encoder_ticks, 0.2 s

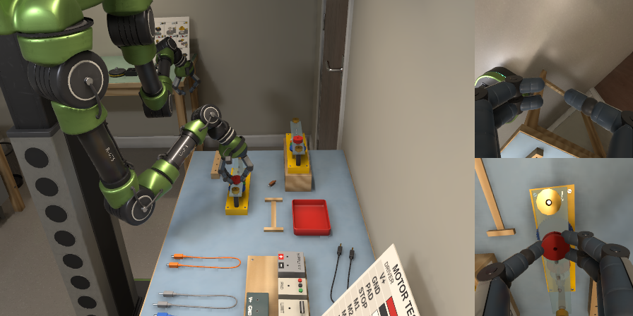R joints -58 5 110 -35 -89 -130, 373 118 100, 4 0 -100, -100 1 -4, 17, tips 0 -18 144, 12 17 145, -12 16 145. L joints 95 22 94 35 -95 127, 99 759 142, 0 0 -100, 85 53 0, 22, tips 0 20 130, 12 -19 130, -12 -19 131. Torso joints 596. Base. Camera 499 -1005 851, -9 85 -51, 100 7 -5
1391,2111,3296,1650,1030,572,17,0,-18,144,12,17,145,-12,16,145,3125,2304,3120,2447,971,3495,22,0,20,130,12,-19,130,-12,-19,131,596,0,0,2048

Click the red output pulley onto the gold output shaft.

1399,2114,3290,1664,1026,566,2,0,0,137,12,2,139,-12,0,138,3125,2304,3120,2447,970,3496,22,0,20,130,12,-19,130,-12,-19,131,596,0,0,2048
